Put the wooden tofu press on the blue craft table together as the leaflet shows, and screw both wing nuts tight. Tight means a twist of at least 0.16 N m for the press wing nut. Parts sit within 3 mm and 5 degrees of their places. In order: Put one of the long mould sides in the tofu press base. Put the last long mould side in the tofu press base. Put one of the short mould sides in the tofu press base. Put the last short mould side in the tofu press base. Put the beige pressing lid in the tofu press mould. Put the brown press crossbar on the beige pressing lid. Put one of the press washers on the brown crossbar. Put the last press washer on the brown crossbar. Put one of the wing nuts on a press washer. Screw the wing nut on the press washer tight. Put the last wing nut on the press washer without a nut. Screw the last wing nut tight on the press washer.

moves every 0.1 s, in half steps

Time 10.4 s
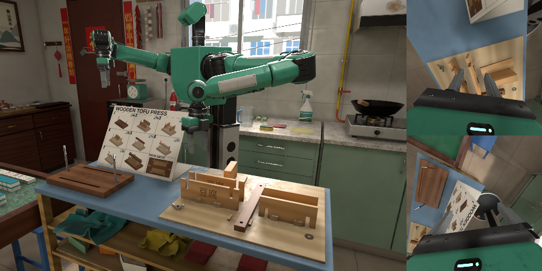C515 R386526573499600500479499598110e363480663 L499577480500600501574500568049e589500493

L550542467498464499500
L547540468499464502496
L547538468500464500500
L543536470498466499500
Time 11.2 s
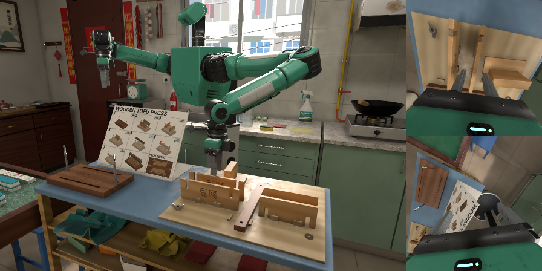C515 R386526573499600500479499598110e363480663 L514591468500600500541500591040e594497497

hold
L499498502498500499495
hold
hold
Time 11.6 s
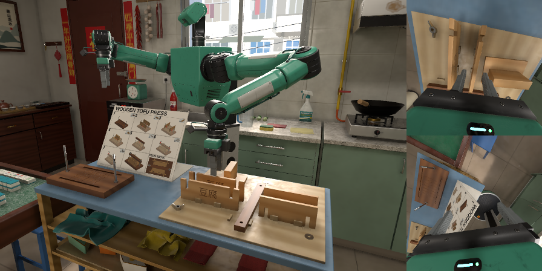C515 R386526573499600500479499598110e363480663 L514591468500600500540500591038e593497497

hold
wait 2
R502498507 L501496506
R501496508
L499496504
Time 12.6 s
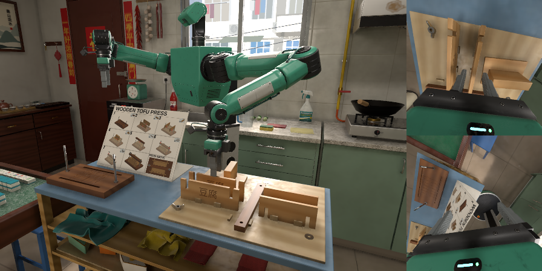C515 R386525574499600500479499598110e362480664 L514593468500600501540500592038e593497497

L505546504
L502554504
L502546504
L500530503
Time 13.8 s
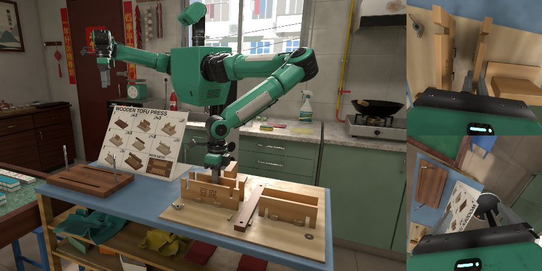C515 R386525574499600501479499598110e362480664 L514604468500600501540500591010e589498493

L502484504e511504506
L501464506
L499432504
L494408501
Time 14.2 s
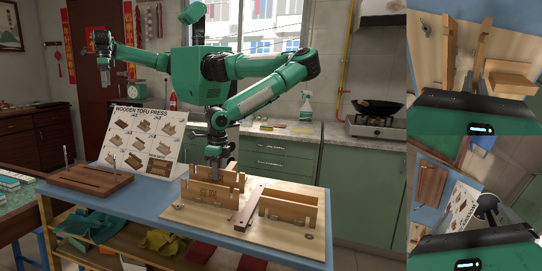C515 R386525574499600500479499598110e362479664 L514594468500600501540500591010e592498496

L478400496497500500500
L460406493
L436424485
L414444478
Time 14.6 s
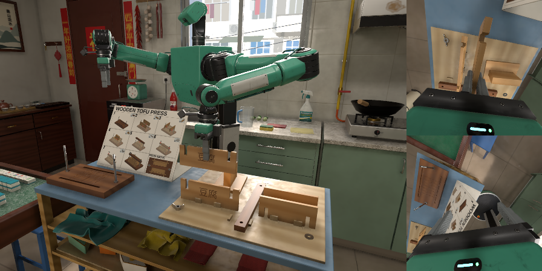C515 R386525574499600500479499598110e362480664 L504576466499600499541501591010e592498495

L402468477497500500500
L398486479
L397498480
L396504479497500500500
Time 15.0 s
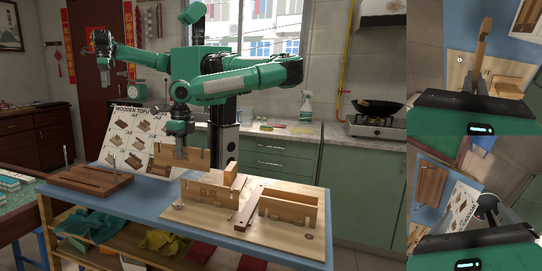C515 R386525574499600501479499598110e362479664 L481574460500600499540502591010e574503483

L393506480
L390506483
L393504490497500500500e396518465
L397504498496500502500e400514473
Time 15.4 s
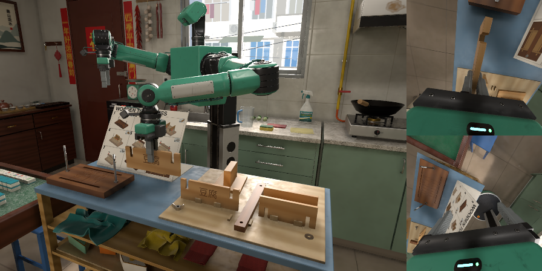C515 R386525574499600501479499598110e362479664 L458576457500600497540502591010e552509474

L401504506e401510478
L400508513e399516484
L398508519497500500500e400518490
L398512529497500500500e398520496
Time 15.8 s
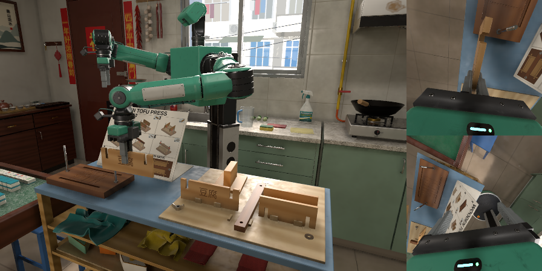C515 R386525574499600500479499598110e362480664 L438578459500600496540504591010e531511471

L399514534e394516501
L404512538
L406508542496500502500
L405504546
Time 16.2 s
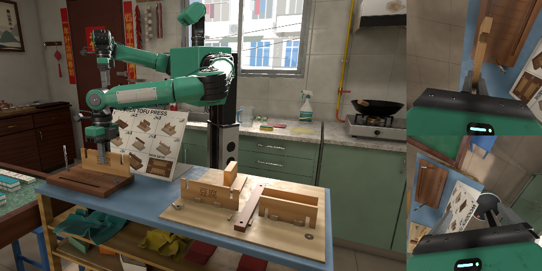C515 R386525574499600501479499598110e363480664 L414582468499600495540505591010e510514472

L404502548
L406502549
L407504550
L413508550497500500500
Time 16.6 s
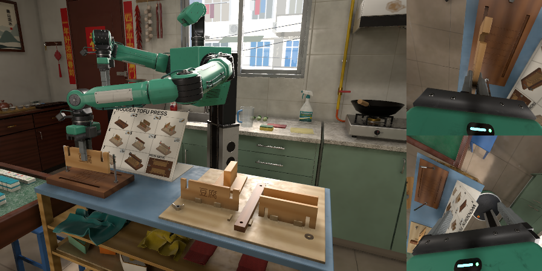C515 R386525574499600500479499598110e363480664 L394583479499600494540505591010e490517478

L426522542
L446536532
L471540518
L491532506
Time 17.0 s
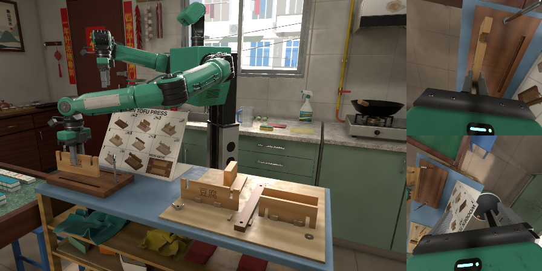C515 R385525574499600500479499598110e363480664 L384591484500600493540506591010e477521485

L500516500
L504502501499500502500
hold
hold
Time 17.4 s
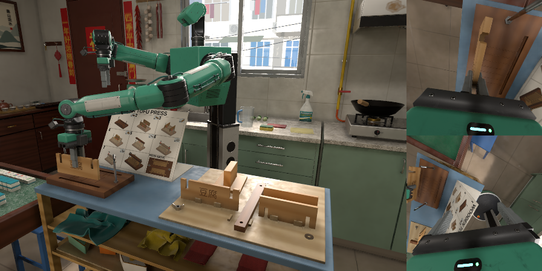C515 R386525574499600500479499598110e363480664 L384592484499600493540507591010e477522485

L500506503
L499516502
L500522500
L501522498
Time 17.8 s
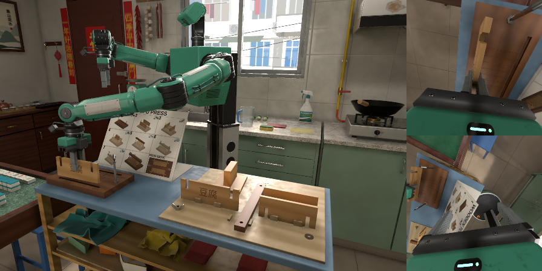C515 R386525574499600500479499598110e363480664 L383596484499600493540507591010e476523486

L503516500
L505510504
L504504505
L501500506
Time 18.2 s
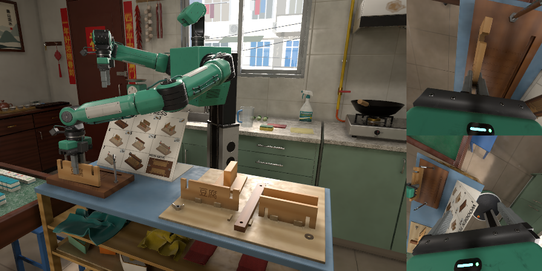C515 R386525574499600500479499598110e363480664 L384599484499600493540507591010e476525486

L501498506501500498500
L502498504504502498500
L499498504506502499500
L498500503507502498500
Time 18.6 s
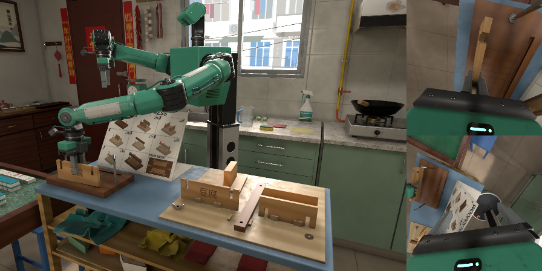C515 R386525574499600500479499598110e363480664 L383599484500600496540504592010e476525486

L498500503508502499500
L498504503507500500500
L500504503504500501500
L500504503
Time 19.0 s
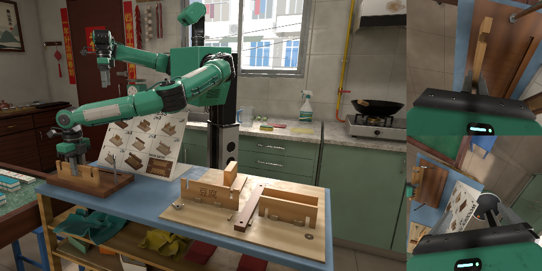C515 R386525574499600500479499598110e363480664 L383600483500600500540500591010e475526487

L503500502502500501500
L503498502
hold
L500496503
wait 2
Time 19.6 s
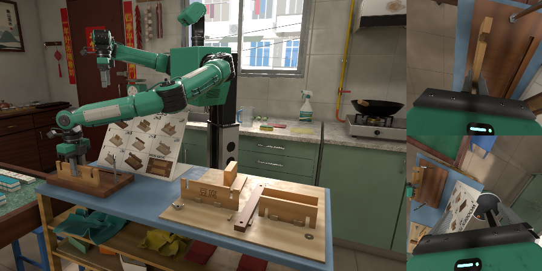C515 R386525574499600500479499598110e363480664 L383601483500600500540500591010e475526487

L500496503500500500516
hold
hold
hold
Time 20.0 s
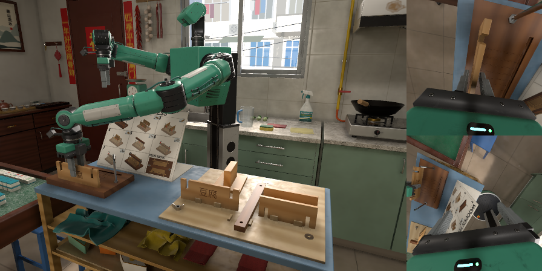C515 R386525574499600500479499598110e363480664 L383600484500600500540500591026e475526487

L503492502
L503478502
L503454502
L507426500
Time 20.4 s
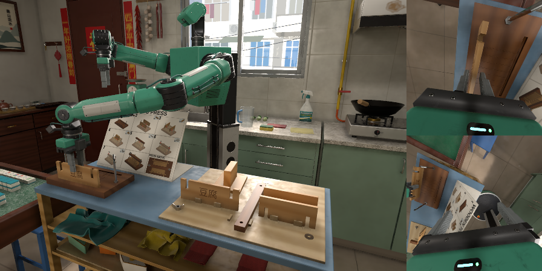C515 R386525574499600500479499598110e363480664 L383594484500600500540500591026e476524486

L530430490500500500504
L565460474
L592488464
L597496460
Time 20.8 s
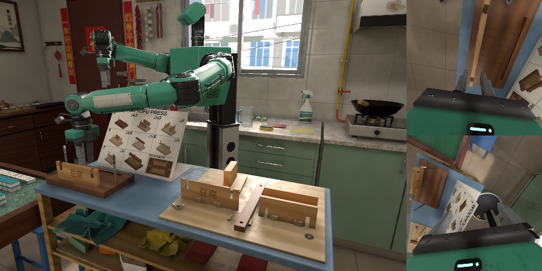C515 R386525574499600500479499598110e363480664 L398586477500600500540500591030e488519479

L596498462
L594500465
L596502465
L600502463e586488485
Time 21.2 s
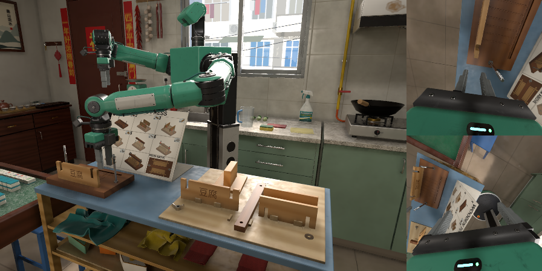C515 R386525574499600500479499598110e363480664 L418587469500600500541500591030e508518473

L602504464500500500505
L603504470
L606504472
L608504473
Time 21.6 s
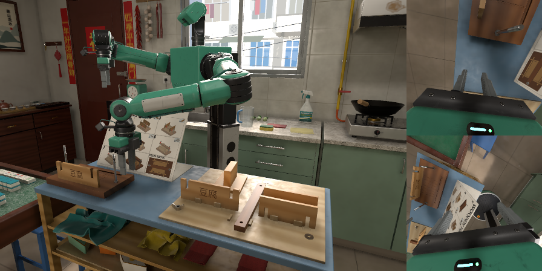C515 R386525574499600500479499598110e362480664 L441588461499600500541500591035e530516471

L607504478
L605506484
L602506487
L604506491
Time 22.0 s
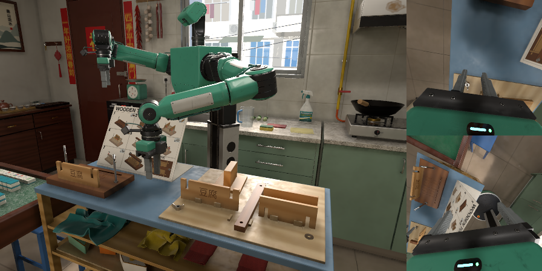C515 R386525574499600500479499598110e362480664 L463590457499600500541500591035e550512474

L605504496501500498504
L604504498
L602504497
L605502494
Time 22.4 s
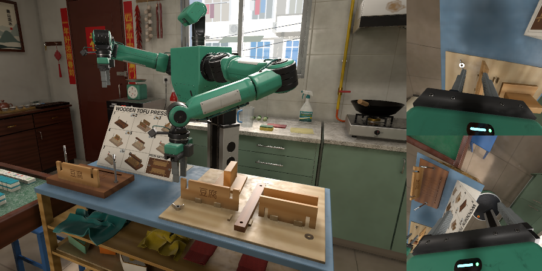C515 R386525574499600500479499598110e362480664 L486591455500600500541500591039e568507480

L605500494
L601498496
L582498497500500500503
L556498499
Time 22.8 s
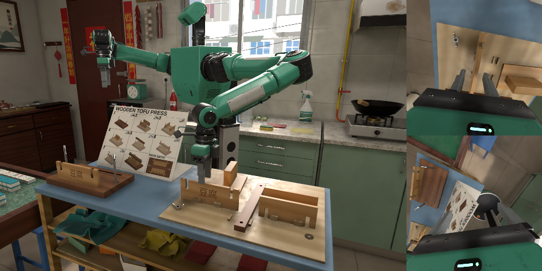C515 R386525574499600500479499598110e362480664 L505591453500600500541500591042e583500488

L529498502500500500496e516500509
L512498501
hold
hold
hold
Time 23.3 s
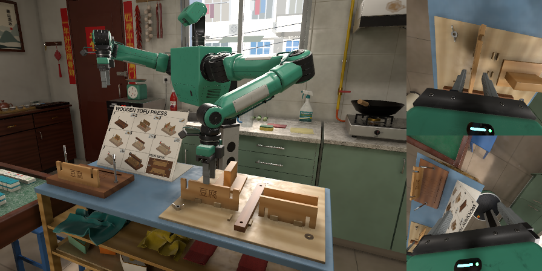C515 R386525574499600501479499598110e362480664 L508591453500600500541500591038e585500490

hold
hold
L499512504498500499500
L499530504498498499500
L499544502
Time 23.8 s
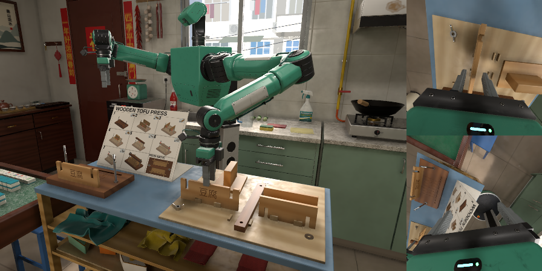C515 R386525574499600500479499598110e362480664 L508595453500600500540500592038e584500489

L496548499
L499542502
L500528503
hold
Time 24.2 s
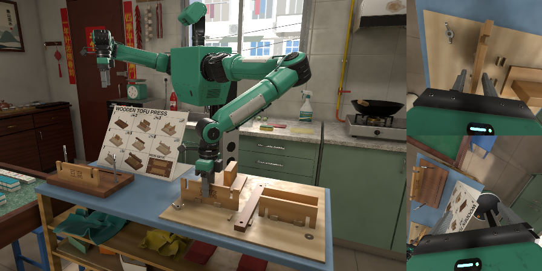C515 R386525574499600501479499598110e362480664 L507604453500600500540500592038e581502487

L502500504
hold
L500498503500500500462
hold
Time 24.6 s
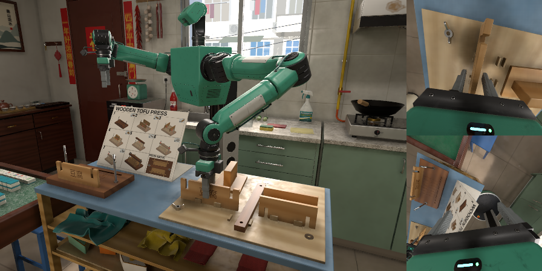C515 R386525574499600500479499598110e362480664 L507604453500600500540500592035e580502487

hold
hold
hold
hold
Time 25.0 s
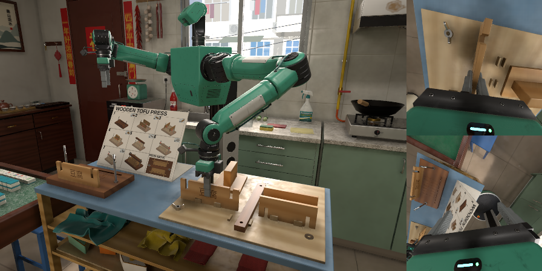C515 R386525574499600500479499598110e362480664 L507605453500600500540500592010e580502487

L502488501
L503472502
L496446505
L486418512497500500500
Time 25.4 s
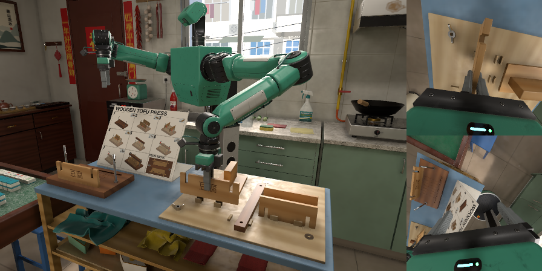C515 R386525574499600501479499598110e362480664 L507597453500600500540500592010e583501488

L465420524
L437448538
L414476545498500499500
L403488550
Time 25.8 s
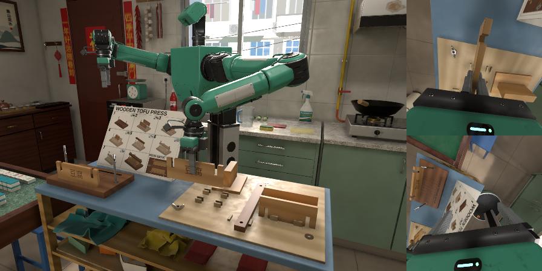C515 R386525574499600500479499598110e362480664 L492587461501600498540501592010e579502486

L402492551499500502500
L405494554
L408494553499500502500
L409496552497500500500e414524465
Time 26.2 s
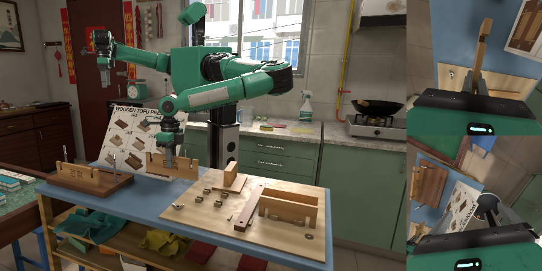C515 R386525574499600501479499598110e362480664 L472586472500600498540502592010e564509478

L406496552
R500500503 L403492552
L405490554499500502500
L405490554497500500500
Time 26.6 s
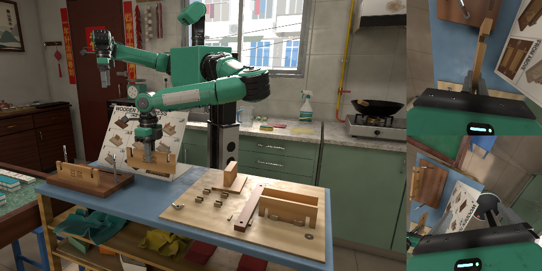C515 R386525574499600501479499598110e362480664 L451585483500600496540503592010e544514473

L406494552497500500500e392516487
L405496554
L405498554
L405498554497500500500
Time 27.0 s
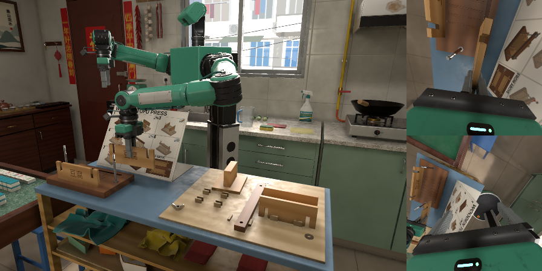C515 R386525574499600501479499598110e363480663 L430585495500600495540504592010e522518471

L403496550496500502500
L404496548
L404498548
L404498551499502502500
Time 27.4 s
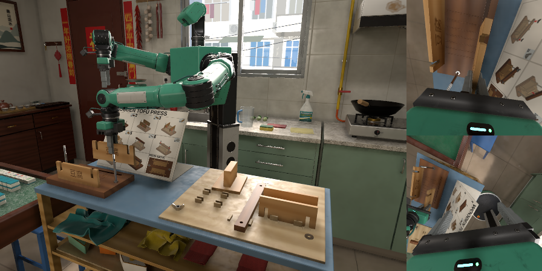C515 R386525574499600500479499598110e363480663 L412585504500600494540506592010e499521476

L414508548
L428522539497500500500
L452532524
L479534512499500502500
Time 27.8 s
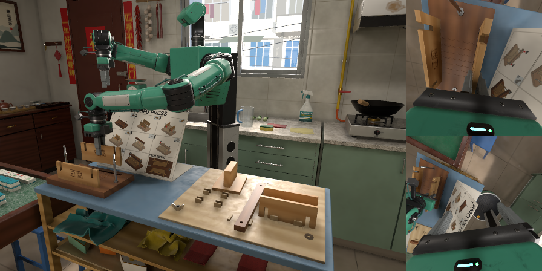C515 R385525574499600500479499598110e363480664 L395591512500600493540507591010e482524483

L499524502
L504510498
hold
hold
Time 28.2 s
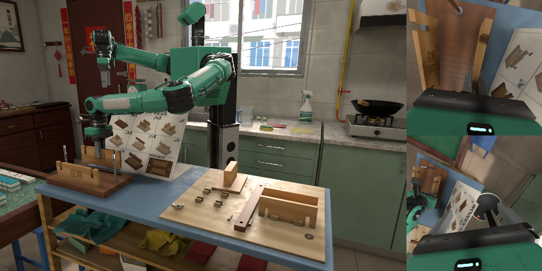C515 R386525574499600500479499598110e363480664 L395593512499600493540507591010e482526483

hold
L502506501
L503514500
L503520500
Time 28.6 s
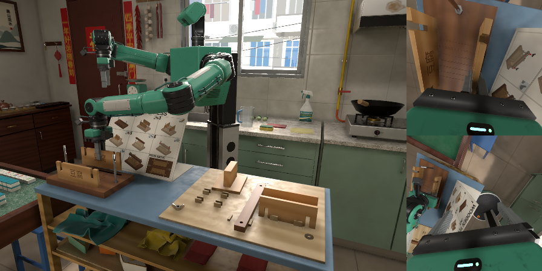C515 R386525574499600500479499598110e363480664 L395596511499600493540507591010e482527483

L503522500499500502500
L502516501
L502508501
L502504504
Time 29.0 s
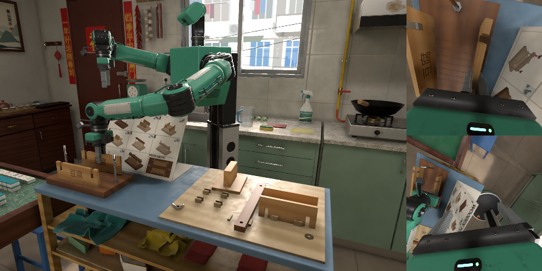C515 R386525574499600500479499598110e363480664 L395599511499600492540508591010e482529484

L504502505
L502498504501500498500
L502498504504500498500
L498500503507500498500
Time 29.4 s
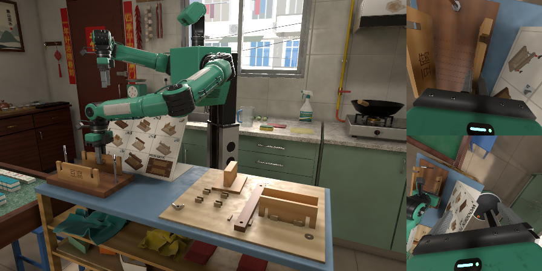C515 R386525574499600500479499598110e362480664 L395600511500600494540506591010e482529484

L495500504507500498500
L495502504508500499500
L495502504507500500500
L498504503
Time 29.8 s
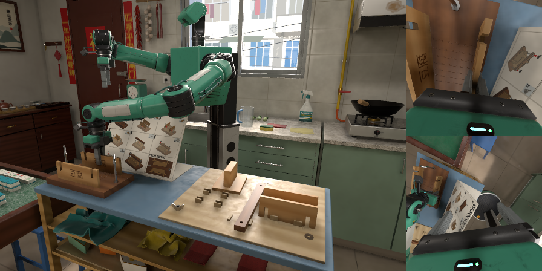C515 R386525574499600500479499598110e363480663 L395601511501600499540501592010e482530485

L498504503502500504500
hold
L499500502
hold
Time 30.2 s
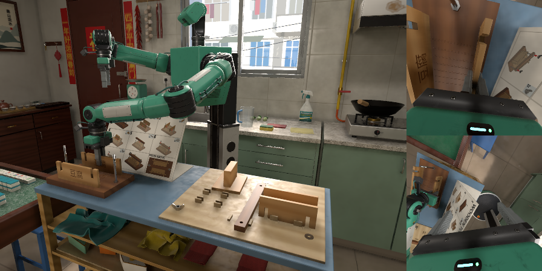C515 R386525574499600500479499598110e363480663 L395601511500600500540500591010e483530484

L498498503
hold
hold
L502498501
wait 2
